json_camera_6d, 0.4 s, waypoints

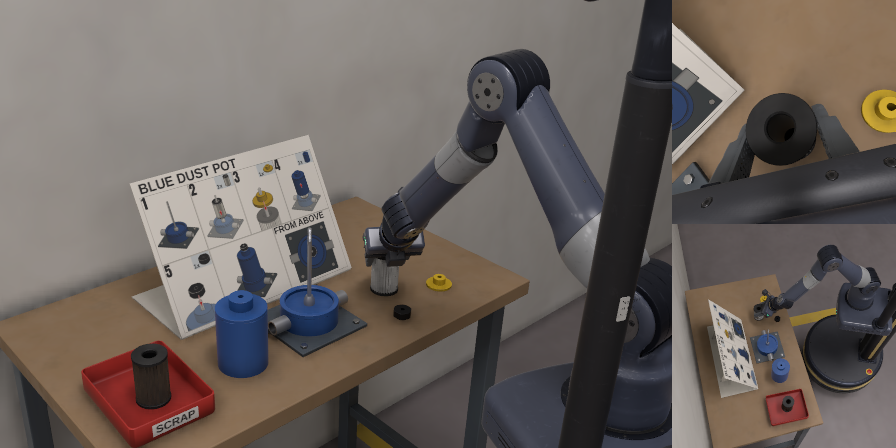R 101 72 1643, -10 39 91, 99 -5 13, 58. Camera 866, 2 -89 -45
{"arm": {"position": [0.101, 0.072, 1.643], "rotation": [-0.095, -0.918, 0.386, 0.990, -0.047, 0.132], "gripper": 0.058}}

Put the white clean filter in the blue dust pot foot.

{"arm": {"position": [0.101, 0.054, 1.634], "rotation": [-0.095, -0.918, 0.386, 0.990, -0.047, 0.132], "gripper": 0.049}}
